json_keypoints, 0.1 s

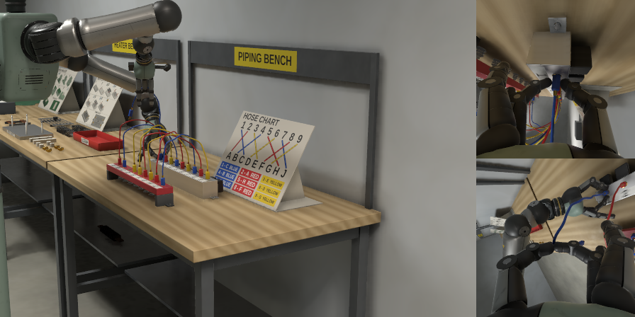R 543 31 344, 34 58 -74, -38 -63 -67, 0, tips 0 -11 129, 23 77 145, 0 4 130, -23 78 145. L 593 17 78, -18 -62 -76, 97 -23 -4, 12, tips 0 16 145, 23 -78 145, 0 -14 146, -23 -78 145. Base. Camera -721 -2182 608, 60 77 -21, 79 -61 0
{"right": {"points": [502.0, -38.6, 432.5, 547.0, 37.5, 350.7, 539.4, 24.8, 337.2], "thumb": [0.0, -11.3, 128.6], "index": [23.0, 77.4, 145.1], "middle": [0.0, 4.4, 130.5], "ring": [-23.0, 77.7, 144.9]}, "left": {"points": [614.8, 92.0, 170.1, 609.1, 13.7, 77.9, 577.9, 21.2, 79.1], "thumb": [0.0, 16.1, 144.5], "index": [23.0, -78.4, 145.2], "middle": [0.0, -13.6, 146.2], "ring": [-23.0, -77.9, 145.2]}, "base": [0.0, 0.0, 0.000]}

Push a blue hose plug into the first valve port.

{"right": {"points": [501.2, -38.2, 432.7, 546.3, 37.7, 350.8, 538.7, 25.1, 337.3], "thumb": [0.0, -8.2, 126.4], "index": [23.0, 78.0, 145.3], "middle": [0.0, -1.8, 126.6], "ring": [-23.0, 77.3, 145.1]}, "left": {"points": [615.1, 91.9, 170.5, 614.2, 12.5, 78.1, 573.5, 22.2, 79.6], "thumb": [0.0, 22.6, 144.5], "index": [23.0, -84.3, 141.8], "middle": [0.0, -19.1, 146.2], "ring": [-23.0, -83.8, 141.7]}, "base": [-0.2, 0.2, 0.000]}
